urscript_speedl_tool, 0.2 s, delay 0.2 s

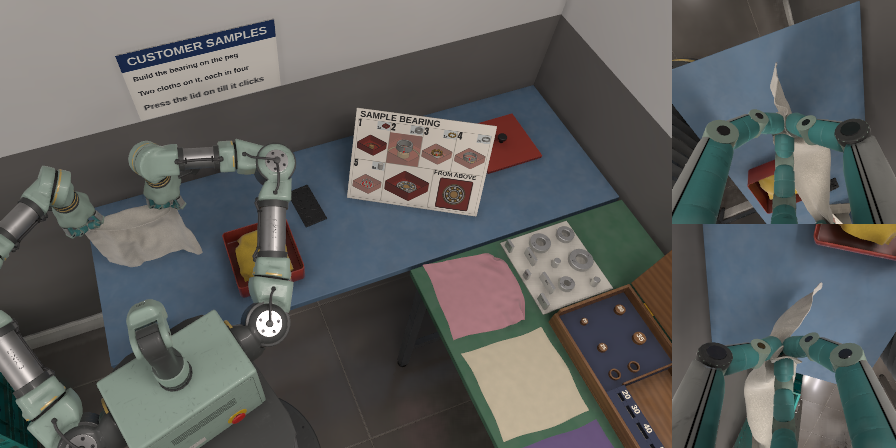R -430 1264 870, -7 98 19, 1 19 -98, 2, tips 0 -11 144, 8 3 143, -7 4 142. L -629 1260 796, -7 98 19, -53 -20 82, 2, tips 0 10 144, 7 -3 143, -8 -4 143. Base. Camera 1560, 0 84 54, 100 -1 0

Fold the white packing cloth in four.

speedl(in_tool([0.023, -0.011, 0.002, 0.00, 0.00, 0.00]), a=5) # right
rq_move(255) # right
set_thumb([0.000, 0.000, 0.000]) # right
set_index([0.000, 0.000, 0.000]) # right
set_middle([0.000, 0.000, 0.000]) # right
speedl(in_tool([0.000, 0.000, 0.000, 0.00, 0.00, 0.00]), a=5) # left
rq_move(254) # left
set_thumb([0.000, 0.000, 0.000]) # left
set_index([0.000, 0.000, 0.000]) # left
set_middle([0.000, 0.000, 0.000]) # left
set_base([0.000, 0.000, 0.00])
